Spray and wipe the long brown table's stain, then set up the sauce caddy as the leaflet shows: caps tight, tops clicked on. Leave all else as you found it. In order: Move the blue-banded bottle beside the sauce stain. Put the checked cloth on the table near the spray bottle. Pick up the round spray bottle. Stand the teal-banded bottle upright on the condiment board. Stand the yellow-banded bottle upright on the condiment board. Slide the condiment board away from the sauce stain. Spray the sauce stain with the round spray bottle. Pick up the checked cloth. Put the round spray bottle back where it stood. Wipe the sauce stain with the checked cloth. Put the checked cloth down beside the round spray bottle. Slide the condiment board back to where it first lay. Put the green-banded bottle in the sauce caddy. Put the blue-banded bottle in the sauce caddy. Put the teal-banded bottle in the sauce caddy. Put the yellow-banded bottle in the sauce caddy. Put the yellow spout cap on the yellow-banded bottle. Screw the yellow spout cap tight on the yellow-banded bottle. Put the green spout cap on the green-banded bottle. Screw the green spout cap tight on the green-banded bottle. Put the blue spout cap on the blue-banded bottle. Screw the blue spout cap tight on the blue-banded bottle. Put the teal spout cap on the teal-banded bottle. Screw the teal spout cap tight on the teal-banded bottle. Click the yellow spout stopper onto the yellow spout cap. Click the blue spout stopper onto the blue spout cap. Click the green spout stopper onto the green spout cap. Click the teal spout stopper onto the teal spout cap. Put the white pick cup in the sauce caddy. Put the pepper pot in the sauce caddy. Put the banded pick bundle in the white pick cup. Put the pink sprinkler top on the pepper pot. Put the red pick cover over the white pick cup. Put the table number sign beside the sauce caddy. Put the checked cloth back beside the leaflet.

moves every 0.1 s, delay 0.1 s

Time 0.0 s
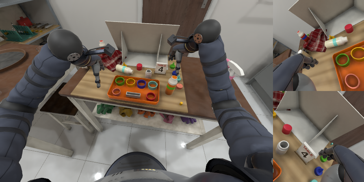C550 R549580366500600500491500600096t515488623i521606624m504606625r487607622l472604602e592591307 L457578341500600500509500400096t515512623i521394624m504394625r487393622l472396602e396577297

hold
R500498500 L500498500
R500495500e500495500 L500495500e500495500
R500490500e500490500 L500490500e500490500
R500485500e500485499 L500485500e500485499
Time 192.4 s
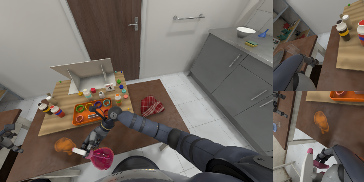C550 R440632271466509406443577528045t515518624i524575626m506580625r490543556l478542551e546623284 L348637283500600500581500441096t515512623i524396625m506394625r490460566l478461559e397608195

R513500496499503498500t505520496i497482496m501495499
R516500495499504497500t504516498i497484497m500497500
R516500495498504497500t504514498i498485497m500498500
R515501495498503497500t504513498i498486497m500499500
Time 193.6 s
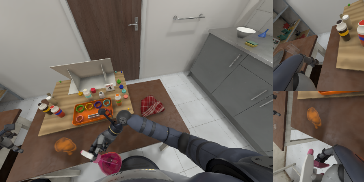C550 R449633268460507409449581529050t515515625i524576626m507583625r490543556l478542551e557626280 L348637283500600500581500441096t515512623i524396625m506394625r490460566l478461559e397608195

hold
hold
hold
hold
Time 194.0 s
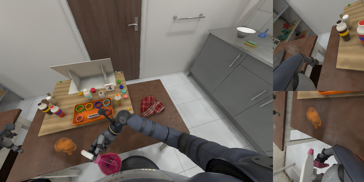C550 R449633268460508409450581529050t515515625i524576626m507583626r490543556l478542551e557626280 L348637283500600500581500441096t515512623i524396625m506394625r490460566l478461559e397608195

hold
hold
hold
hold
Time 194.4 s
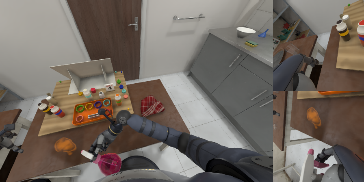C550 R449633268460508409450581529050t515515625i524576626m507583626r490543556l478542551e557626280 L348637283500600500581500441096t515512623i524396625m506394625r490460566l478461559e397608195

hold
hold
hold
hold
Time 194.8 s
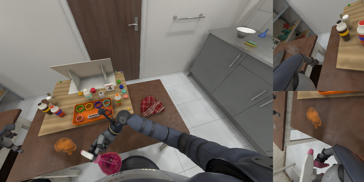C550 R449633268460508409450581529050t515515625i524576626m507583626r490543556l478542551e557626280 L348637283500600500581500441096t515512623i524396625m506394625r490460566l478461559e397608195

hold
hold
hold
hold
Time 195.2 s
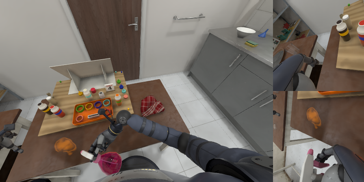C550 R449633268460508409450581529050t515514625i524576626m507583626r490543556l478542551e557626280 L348637283500600500581500441096t515512623i524396625m506394625r490460566l478461559e397608195

hold
hold
hold
hold
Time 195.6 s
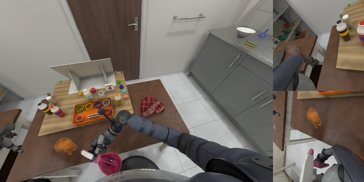C550 R449633268460508409450581529050t515514625i524576626m507583626r490543556l478542551e557626280 L348637283500600500581500441096t515512623i524396625m506394625r490460566l478461559e397608195

hold
hold
hold
hold
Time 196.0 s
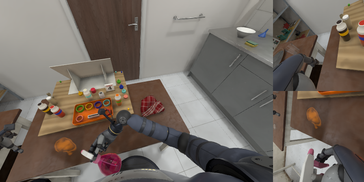C550 R449633268460508409450581529050t515514625i524576626m507583626r490543556l478542551e557626280 L348637283500600500581500441096t515512623i524396625m506394625r490460566l478461559e397608195

hold
hold
hold
hold
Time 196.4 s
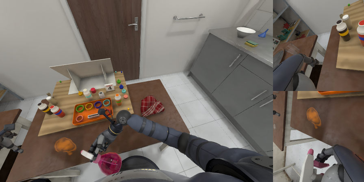C550 R449633268460508409450581529050t515514625i524576626m507583626r490543556l478542551e557626280 L348637283500600500581500441096t515512623i524396625m506394625r490460566l478461559e397608195

hold
hold
hold
hold
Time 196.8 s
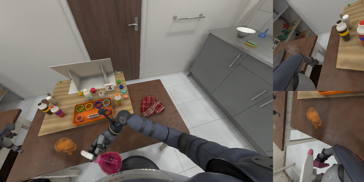C550 R449633268460508409450581529050t515514625i524576626m507583626r490543556l478542551e557626280 L348637283500600500581500441096t515512623i524396625m506394625r490460566l478461559e397608195

hold
hold
hold
hold
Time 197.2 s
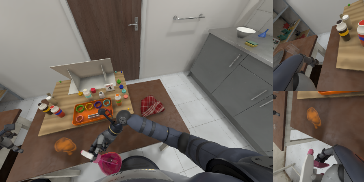C550 R449633268460508409450581529050t515514625i524576626m507583626r490543556l478542551e557626280 L348637283500600500581500441096t515512623i524396625m506394625r490460566l478461559e397608195

hold
hold
hold
hold
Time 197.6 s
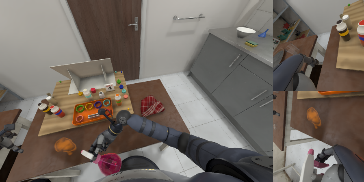C550 R449633268460508409450581529050t515514625i524576626m507583626r490543556l478542551e557626280 L348637283500600500581500441096t515512623i524396625m506394625r490460566l478461559e397608195

hold
hold
hold
hold
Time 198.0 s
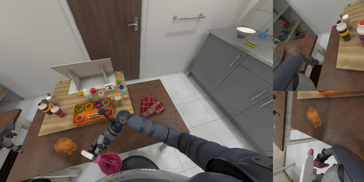C550 R449633268460508409450581529050t515514625i524576626m507583626r490543556l478542551e557626280 L348637283500600500581500441096t515512623i524396625m506394625r490460566l478461559e397608195

hold
Rt505512499m498497500
hold
hold
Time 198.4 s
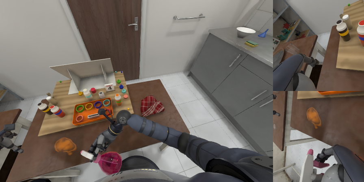C550 R449633268460508409450581529050t515514625i524576626m507583626r490543556l478542551e557626280 L348637283500600500581500441096t515512623i524396625m506394625r490460566l478461559e397608195

hold
hold
hold
R500500500500500500500t502506499i499494499m500498499
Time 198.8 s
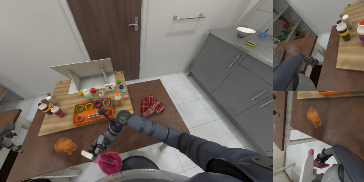C550 R449633268460508409450581529051t516514625i524576626m506584626r490543556l478542551e557626280 L348637283500600500581500441096t515512623i524396625m506394625r490460566l478461559e397608195

Rt499500500i500499500m500499500
R501499500t500511499i499492499m500494499r500497509l501498508
Rt502524496i499487498m500487498r500498507l501498506
Rt505534492i498482496m500482496r500500502l501500502
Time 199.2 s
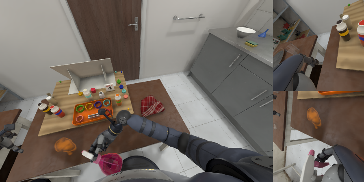C550 R449633268460508409449581529054t513512625i524577626m506586626r490542558l478541552e557626280 L348637283500600500581500441096t515512623i524396625m506394625r490460566l478461559e397608195

R500500500t506530493r500500497
Rt507527493i498480495m499486497r500500497l501501498
Rr500501497l500501498
Rr500501497l500500498
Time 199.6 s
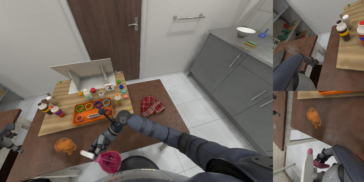C550 R449633268460508409450581529044t514519624i524576626m506580625r490541560l479541554e557626280 L348637283500600500581500441096t515512623i524396625m506394625r490460566l478461559e397608195

hold
Rt506527493i497480495r499501498l500501498
hold
hold
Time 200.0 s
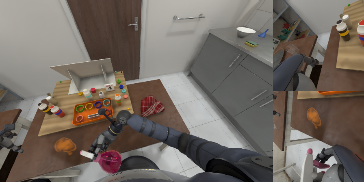C550 R449633268460508409450581529044t514519624i525576626m506580625r490542557l478541552e557626280 L348637283500600500581500441096t515512623i524396625m506394625r490460566l478461559e397608195

hold
hold
hold
hold
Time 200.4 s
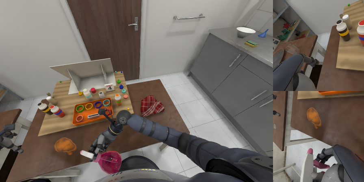C550 R449633268460508409450581529044t515519624i524576626m506580625r490543556l478542551e557626280 L348637283500600500581500441096t515512623i524396625m506394625r490460566l478461559e397608195

hold
hold
hold
hold
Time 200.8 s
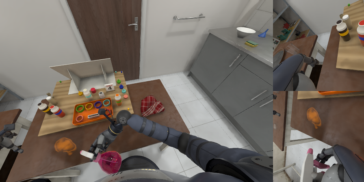C550 R449633268460508409450581529044t515519624i524576626m506580625r490543556l478542551e557626280 L348637283500600500581500441096t515512623i524396625m506394625r490460566l478461559e397608195

hold
hold
hold
Rt506527493
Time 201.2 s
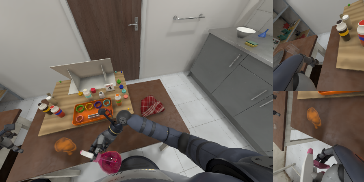C550 R449633268460508409450581529044t515519624i524576626m506580625r490543556l478542551e557626280 L348637283500600500581500441096t515512623i524396625m506394625r490460566l478461559e397608195

hold
hold
hold
hold
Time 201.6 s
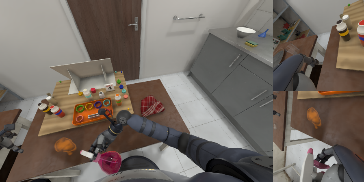C550 R449633268460508409450581529044t516519624i524576626m506579625r490543556l478542551e557626280 L348637283500600500581500441096t515512623i524396625m506394625r490460566l478461559e397608195

hold
hold
hold
hold
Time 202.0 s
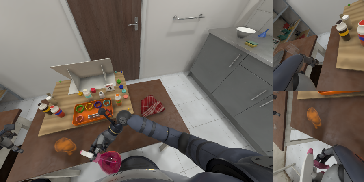C550 R449633268460508409450581529044t516519624i524576626m506579625r490543556l478542551e557626280 L348637283500600500581500441096t515512623i524396625m506394625r490460566l478461559e397608195

hold
hold
hold
hold
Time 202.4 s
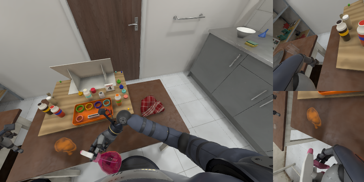C550 R449633268460508409450581529044t516519624i524576626m506579625r490543556l478542551e557626280 L348637283500600500581500441096t515512623i524396625m506394625r490460566l478461559e397608195

hold
hold
hold
hold
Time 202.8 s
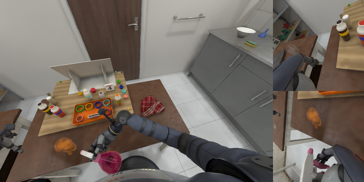C550 R449633268460508409450581529044t516519624i524576626m506579625r490543556l478542551e557626280 L348637283500600500581500441096t515512623i524396625m506394625r490460566l478461559e397608195

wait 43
Rt504527493i497479495m500488498
hold
hold
hold
hold
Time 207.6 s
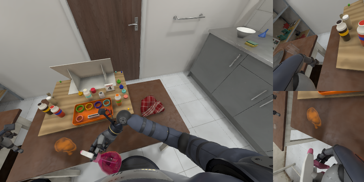C550 R449633268460508409450581529044t516519624i523576626m506579625r490543556l478542551e557626280 L348637283500600500581500441096t515512623i524396625m506394625r490460566l478461559e397608195

hold
hold
hold
R495500507502502506500
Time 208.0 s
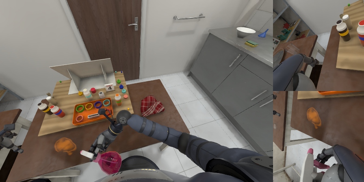C550 R449633268460508409450581529044t516519624i523576626m506579625r490543556l478542551e557626280 L348637283500600500581500441096t515512623i524396625m506394625r490460566l478461559e397608195

R490500515505503513500
R489501518506504517500
R489501519506504517500
R489501518506504517500
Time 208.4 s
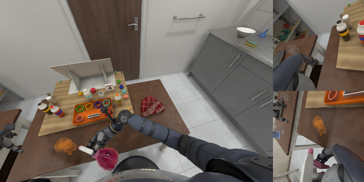C550 R445633273455506411438570536044t516519624i523576626m506579626r490543556l478542551e557627277 L348637283500600500581500441096t515512623i524396625m506394625r490460566l478461559e397608195

R488500518506504517500
R488501517506505517500
R489502517506505517500
R490504517506504516500
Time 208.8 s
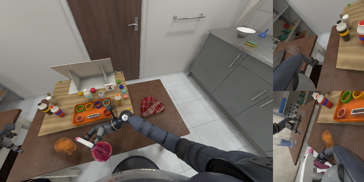C550 R440633281449501414425549545044t516519624i523576626m506579626r490543556l478542551e554629273 L348637283500600500581500441096t515512623i524396625m506394625r490460566l478461559e397608195

R491507514506504516500
R494512509505504515500
R498516503504504512500e492503490
R500515500503502507500e498501497
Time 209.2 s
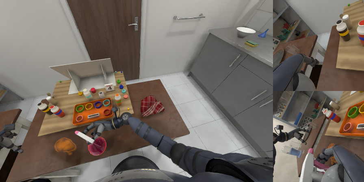C550 R436636287445496417419526552044t517519624i523576626m506579626r490543556l478542551e548630268 L348637283500600500581500441096t515512623i524396625m506394625r490460566l478461559e397608195

R501512500501501503500e500500501
R500507500e499499502
R500504500501500500500t502521496i499484497m500492498
Rt500507499i500495499m500497499
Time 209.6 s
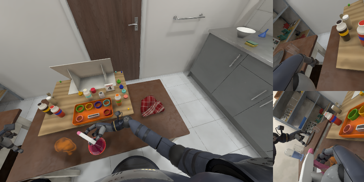C550 R436641287443493418418519555044t518519624i523576626m506579626r490543556l478542551e547630267 L348637283500600501581500441096t515512623i524396625m506394625r490460566l478461559e397608195

Rt499499500i499501500m500501500
Rt498498500i499502500m500502500
Rt499499500i499503500m499502500
R501503500499500499500t500500499i500503500m499501500
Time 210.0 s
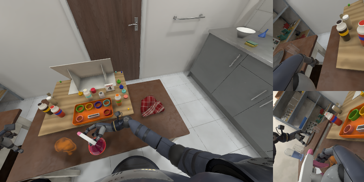C550 R436641287444494418418517555053t517513624i523578626m507584626r490543556l478542551e547630268 L348637283500600501581500441096t515512623i524396625m506394625r490460566l478461559e397608195

Rt499492500i500512499m499508499r500500503l500498503
Rt499485500i500517499m499513499r500499504l500499503
Rt498485499i500512499m499513498r500498507l500499504
Rt499493500m500506500r500499504
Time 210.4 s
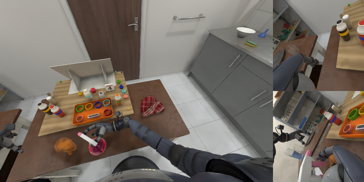C550 R436642287444494418418518555073t516504624i523590625m506593626r490542558l478541554e547630268 L348637283500600501581500441096t515512623i524396625m506394625r490460566l478461559e397608195

Rt500501500m500497500r500501503l501498504
R500499501503497500500m500494501r500500502
R499498503507493499500t500503500i500499500r500500502l501499503e498494520
R499498504508491499500e499491527
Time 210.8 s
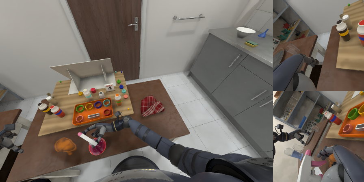C550 R436642287445495417418518554082t515498624i523595625m506596625r490542563l478539558e547630269 L348637283500600501581500441096t515512623i524396625m506394625r490460566l478461559e397608195

R499499503508492499500r500499501e498490525 Le497497499
R499499503507492499500r500499501
R500498502507492499500e497488523
R500498501505495499500r500500501
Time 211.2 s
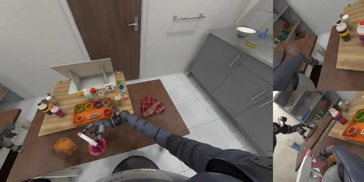C550 R436642288456506411412513545080t515499624i523594625m506595626r490540565l479539559e545626278 L348637283500600500581500441096t515512623i524396625m506394625r490460566l478461559e396607194

R500500501
hold
hold
hold
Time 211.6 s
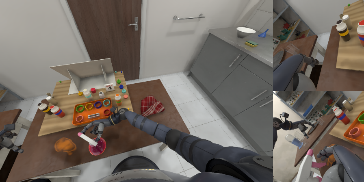C550 R436642289460510409410512541080t515500624i523594625m506594626r490540566l479539559e545624283 L348637283500600500581500441096t515512623i524396625m506394625r490460566l478461559e396607194

hold
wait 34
R503499498
R504499497500499500500t500505500i500494500m500496499
R504500498t500506500i500493500
